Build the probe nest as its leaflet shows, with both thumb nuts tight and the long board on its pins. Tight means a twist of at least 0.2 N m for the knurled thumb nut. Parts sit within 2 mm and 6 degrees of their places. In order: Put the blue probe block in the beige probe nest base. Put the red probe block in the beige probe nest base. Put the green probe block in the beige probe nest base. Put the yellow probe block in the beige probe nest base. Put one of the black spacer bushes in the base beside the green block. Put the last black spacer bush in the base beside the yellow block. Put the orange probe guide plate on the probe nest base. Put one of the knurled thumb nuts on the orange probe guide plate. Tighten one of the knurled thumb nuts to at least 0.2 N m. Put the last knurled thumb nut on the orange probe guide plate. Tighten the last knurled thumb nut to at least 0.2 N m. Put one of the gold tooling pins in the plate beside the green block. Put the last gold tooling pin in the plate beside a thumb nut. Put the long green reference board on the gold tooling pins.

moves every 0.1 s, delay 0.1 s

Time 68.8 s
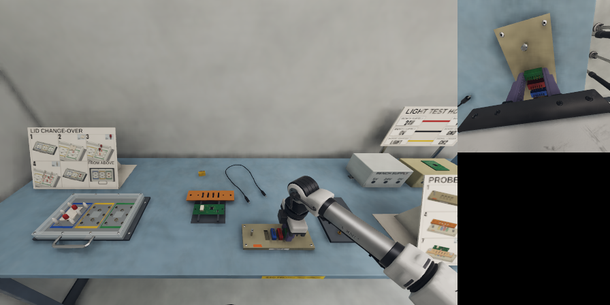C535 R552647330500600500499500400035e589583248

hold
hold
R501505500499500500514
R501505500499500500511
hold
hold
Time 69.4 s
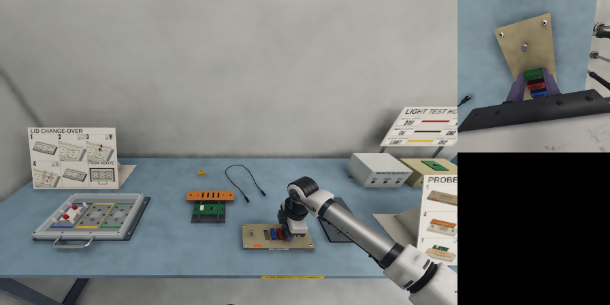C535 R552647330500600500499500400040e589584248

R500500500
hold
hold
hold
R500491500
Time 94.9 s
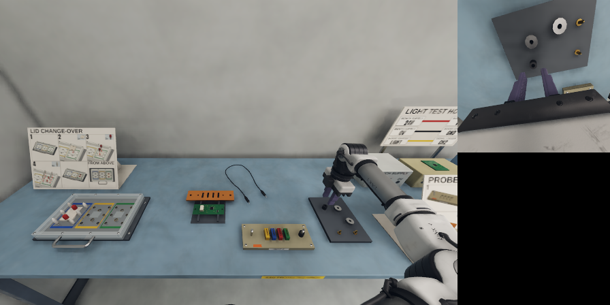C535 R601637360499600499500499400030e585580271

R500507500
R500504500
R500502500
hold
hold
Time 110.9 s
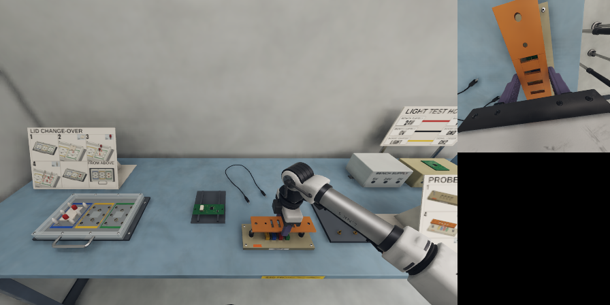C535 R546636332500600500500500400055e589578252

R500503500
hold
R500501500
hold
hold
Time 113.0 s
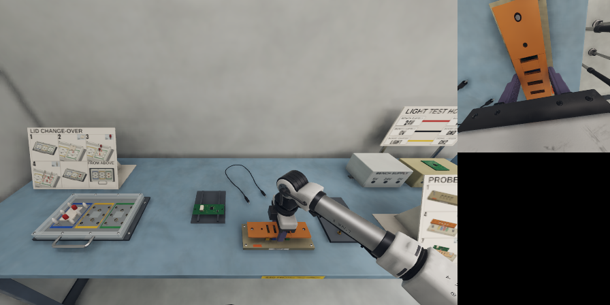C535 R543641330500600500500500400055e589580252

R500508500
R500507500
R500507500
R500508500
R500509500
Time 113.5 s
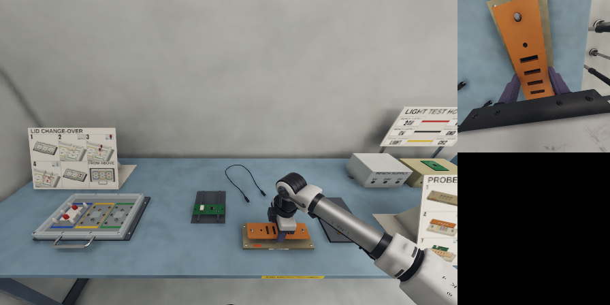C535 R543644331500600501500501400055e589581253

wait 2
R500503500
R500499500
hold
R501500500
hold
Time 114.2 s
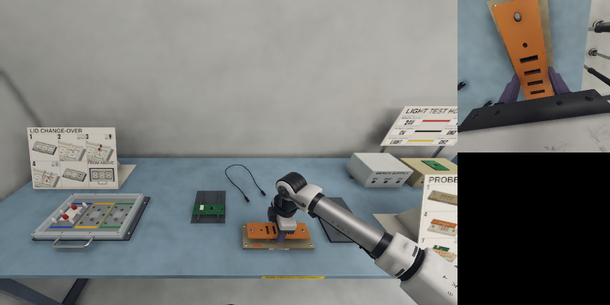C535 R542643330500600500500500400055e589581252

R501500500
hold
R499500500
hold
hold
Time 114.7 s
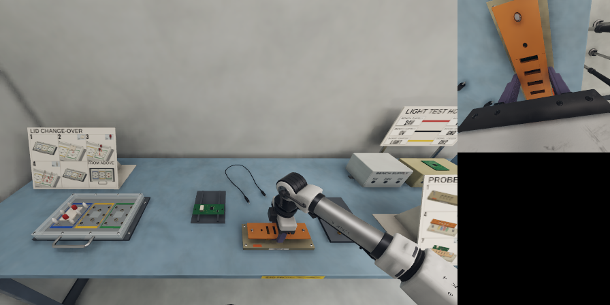C535 R543644330500600500500500400055e589581252

R499499500
R498499500
hold
R498500500
R499504500
R499507500
R500505500
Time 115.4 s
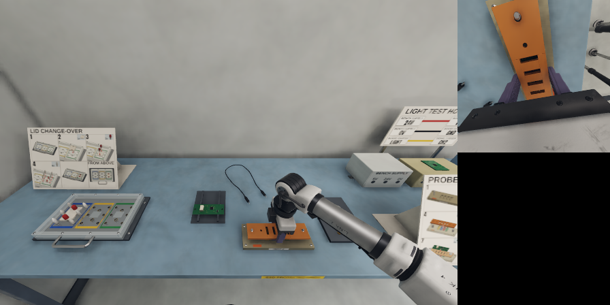C535 R542645330500600500500500400055e589581253

hold
R499500500
hold
R499501500500500500515
R499501500500500500512
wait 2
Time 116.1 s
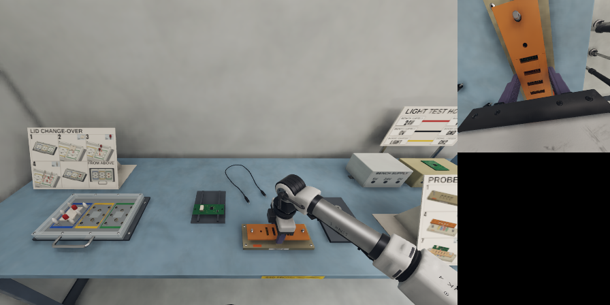C535 R542646330500600500500500400059e589582253

R500500500
hold
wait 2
R501491500
R502481501500500500470
R506474502
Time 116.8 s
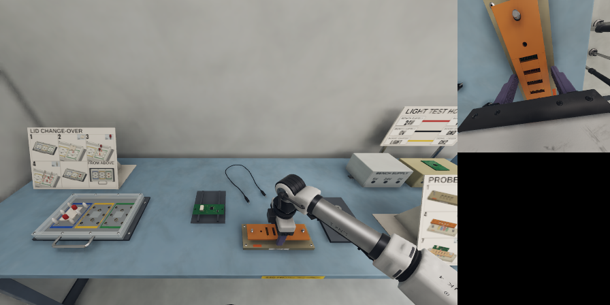C535 R542644330500600500500500400067e589581252

R513474505
R527483511e500497497
R541493516
R552498520
R558500522
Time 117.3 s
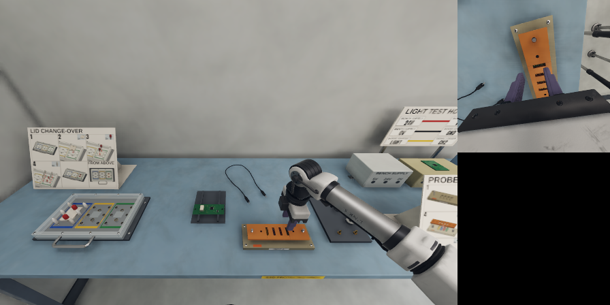C535 R554634335499600500500500400037e589577251

R559500523
R560500524
R560500524
R559501523
R557501523
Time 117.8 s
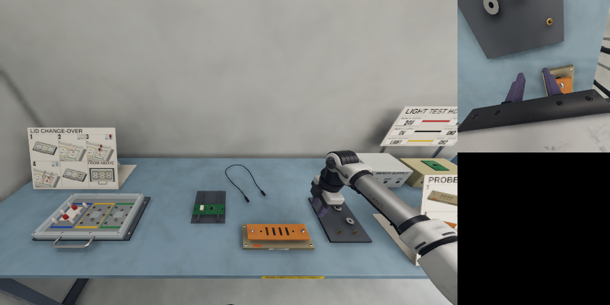C535 R586634347499600500500500400037e588578256

R554500522
R547500518
R537502514
R524509510
R512515506
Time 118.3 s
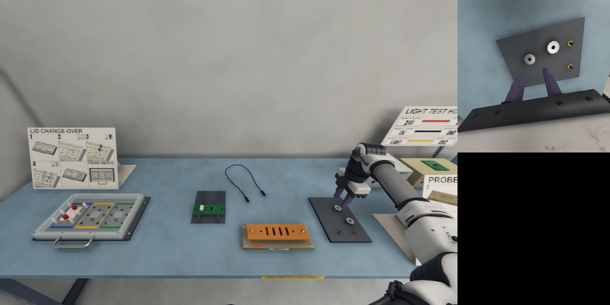C535 R612634356498600500500500400037e585578270

R505515503
R501511501
R500507500
R500503500
R500501500
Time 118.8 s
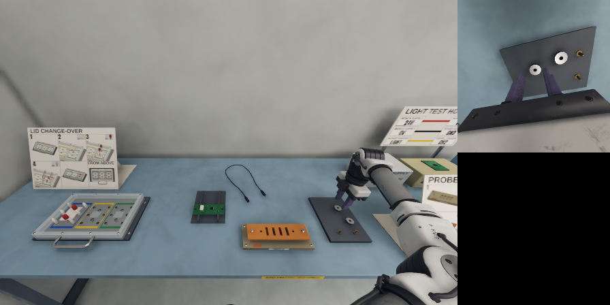C535 R615641358499600500500500400037e585581273

hold
R500501500
hold
hold
hold
R498505499500500499500
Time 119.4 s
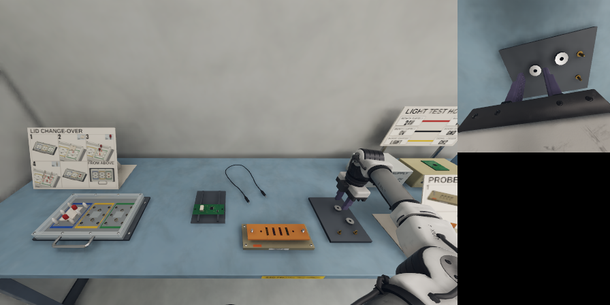C535 R615641358499600500500500400037e585582273

R497511498
R498515498
R499516499
R499513500
R499508500
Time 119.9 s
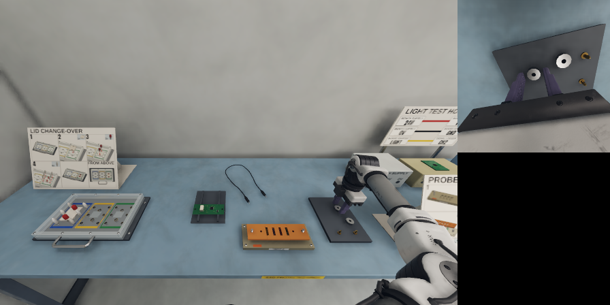C535 R614648357500600500500500400037e585584272

R500503500
R500501500
R500500500500500500476
hold
hold
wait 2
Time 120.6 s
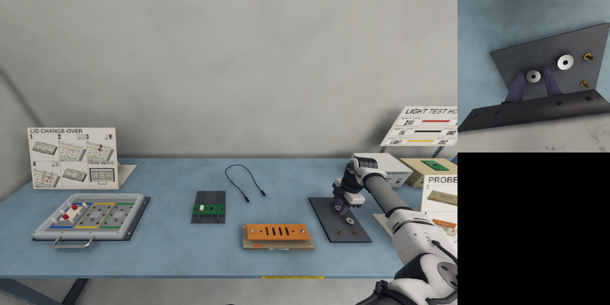C535 R614649357500600500500500400034e585585272

hold
R500498501
R500491500
R500483500
R500476500
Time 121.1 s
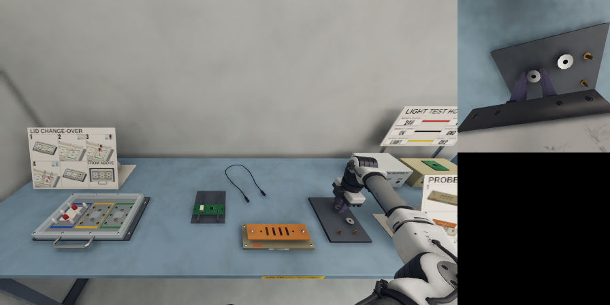C535 R614648357500600500500500400025e585585272

R500474500
R500480500
R500487500
R500494500
hold
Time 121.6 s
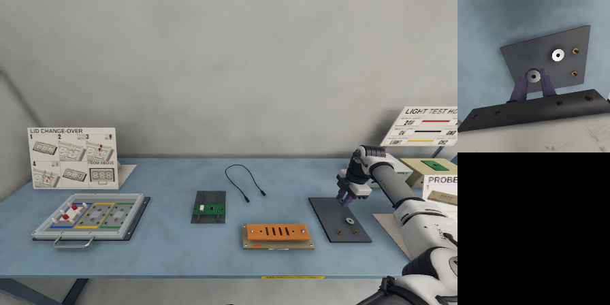C535 R614637357500600500500500400025e585579272

hold
R493500498500496500500
R484500495500490500500
R473499492500483500500
R463498489500476500500
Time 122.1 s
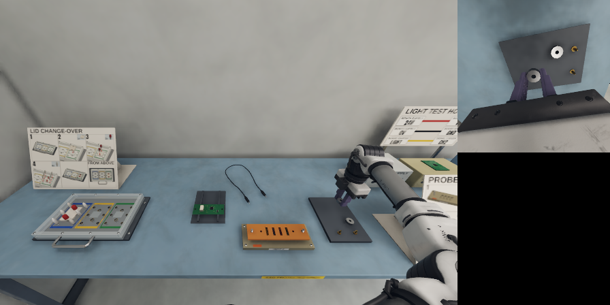C535 R611636356500600500507500400025e586579269

R453498486499469501500e504501479
R446498484499465501500e504504479
R442498483499463501500
R441496483499462501500
R441498482499462501500
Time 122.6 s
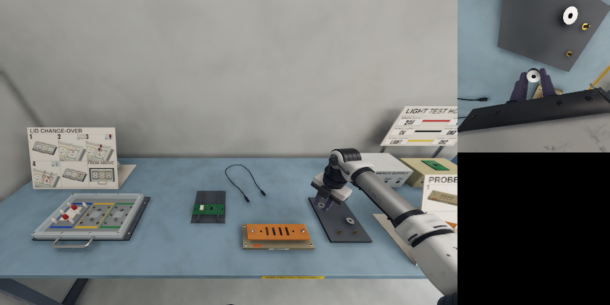C535 R586635349501600501560500420025e588579259

R441497483499462501500
R442497483499462501500
R442497483499461501500
R442498483500461501500
R442498483500463500500
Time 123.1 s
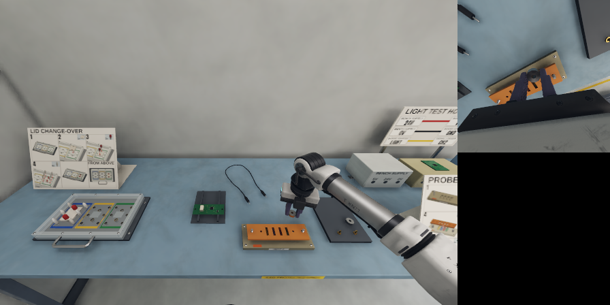C535 R554633340500600500598500479025e588578257

R446497484499465500500
R452497486499468500500
R460498489500473501500
R467499491500479501500
R476502493499485501500
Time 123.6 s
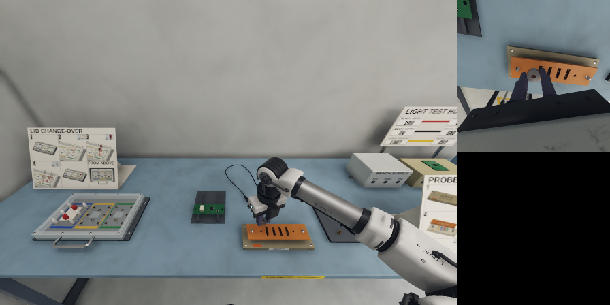C535 R527632333501600501592499540025e587577265

R485505495499490500500
R493507498500495500500
R497507499
R500505500e501507499
hold
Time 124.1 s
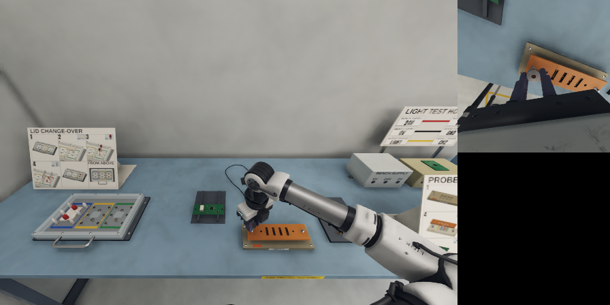C535 R520635330500600500584500554025e586579269

R500501500
hold
hold
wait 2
R500503499
R501506497
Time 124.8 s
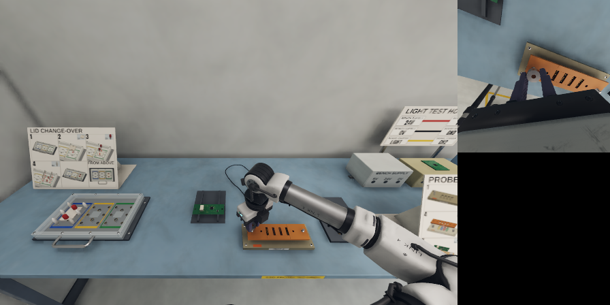C535 R520635330500600500584500554025e586580269

R501506498
R500504501
R499503503
R499504503
R499504501
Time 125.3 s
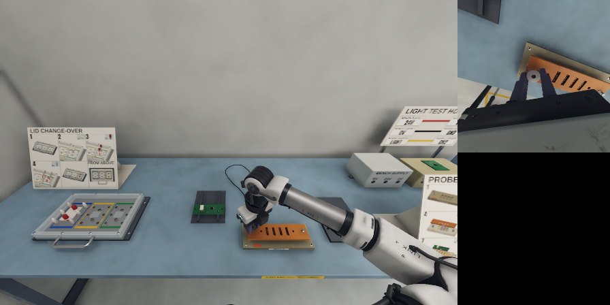C535 R520638330500600500584500554025e586581269

R500504500
R500505499
R500505500
hold
hold
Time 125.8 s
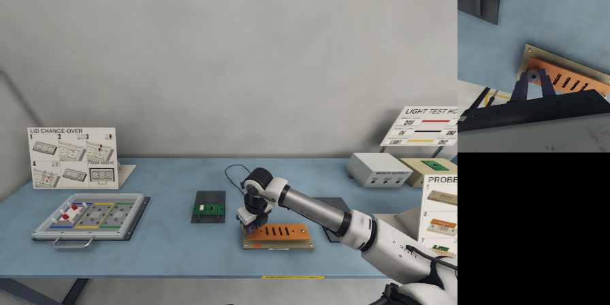C535 R520640331500600500584500554024e586582269

R500503500500524500500
R500502500500548500500
R500501500500557500500
R500501500500558500500e500502501
R500502500500558501500
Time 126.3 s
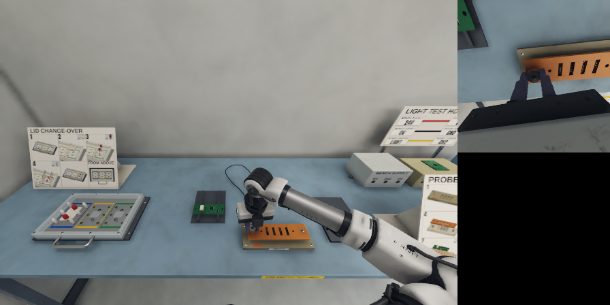C535 R520640331500600501600500502024e586581269

R499502500500558501500
R499502500500558500500
R499502500499558500500
R499502500500558501500
R499501501500558501500
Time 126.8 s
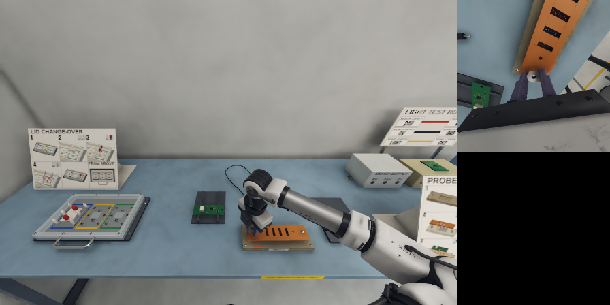C535 R520641331501600500548500413024e586582269

R499501501500557500500
R499501501501557500500
R499501501501558500500
R499501501500558500500e501502499
R499501501501558500500
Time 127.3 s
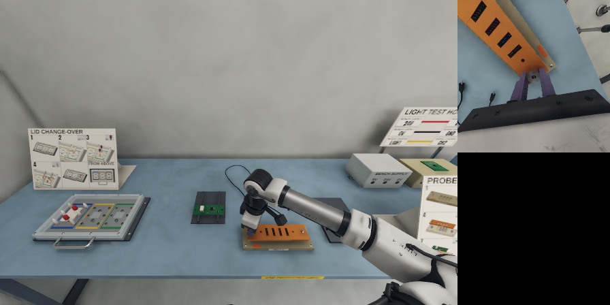C535 R520641331500600500446500416024e586581269

R499501501501558500500
R499501501501558500500
R499501501501558500500e500499500
R499501501500557500500
R500501501500557500500e499500502
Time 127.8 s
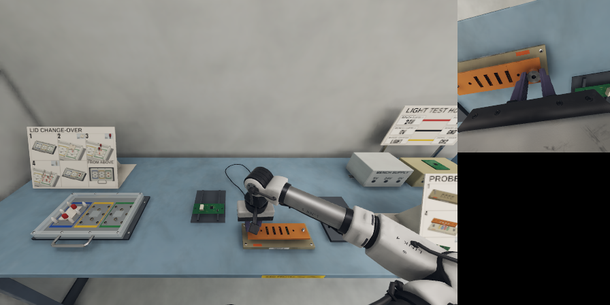C535 R520639331500600500400500508024e586578269

R500501501500558500500
R500501501500558500500
R500501501500558499500
R500501501500558499500
R500501501500558500500e499501501
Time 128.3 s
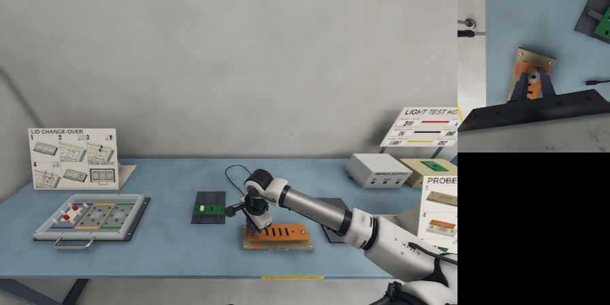C535 R520641331500600500459500591024e586579269

R500501501500554500500
R500501501500534500500
hold
hold
hold
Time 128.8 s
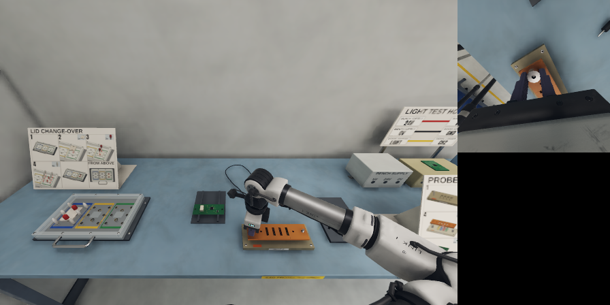C535 R520640331500600500531500595024e586578269

R500501501500500500515
R500501501500500500511
hold
hold
hold
hold
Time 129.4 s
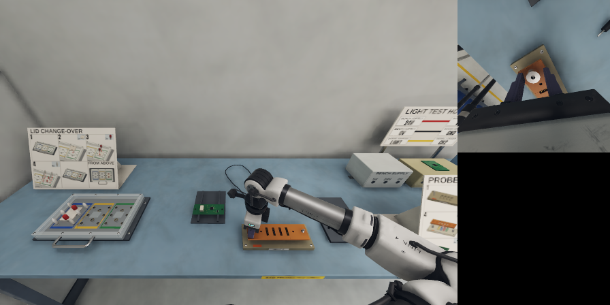C535 R520641331500600500531500595039e586578269

hold
hold
R500499500500487500500
R500499500500465500500
R500499500500449500500
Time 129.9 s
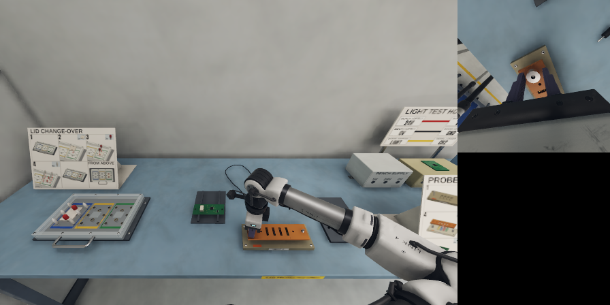C535 R520640331500600500517500599035e586578269

R500499500500444500500
R500500500500444500500e501505499
R500500500500444500500
R500500500500443500500
R500500500500443500500
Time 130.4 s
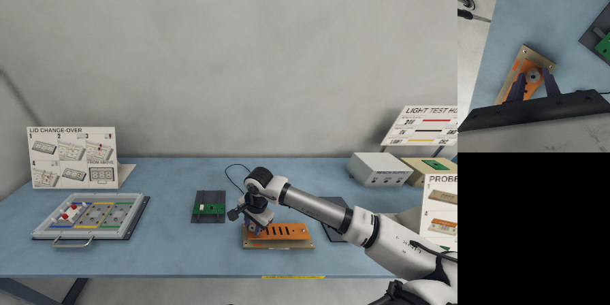C535 R520639331500600500424500565035e586578269

R500500500500444500500
R500500500500444500500
R500500500500443501500
R500500500500443501500e501505498
R500500500500444500500
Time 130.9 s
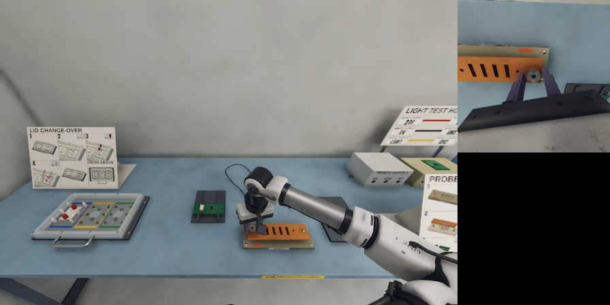C535 R520639331500600500406500465035e586578269

R500500500500444500500
R500500500500443500500
R500500500500443500500
R500500500500443500500
R500500500500444500500e501505499
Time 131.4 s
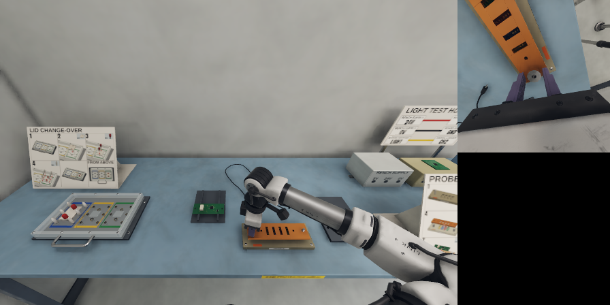C535 R520639331500600500484500401035e586579269

R500500500500444500500
R500500500500443500500
R500500500499443500500
R500500500499444500500
R500500500500444500500
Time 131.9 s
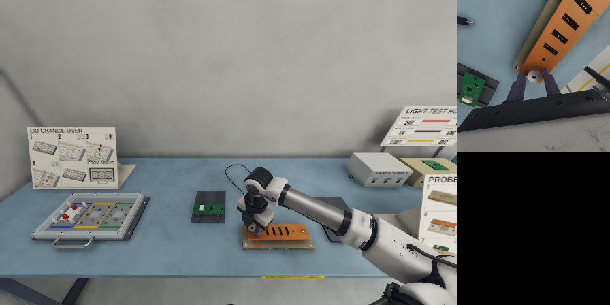C535 R520640331500600500578500438035e586581269

R500500500500443500500e501504499
R500500500500443500500
R500500500500444500500
R500500500500456500479
R500500500500478500500
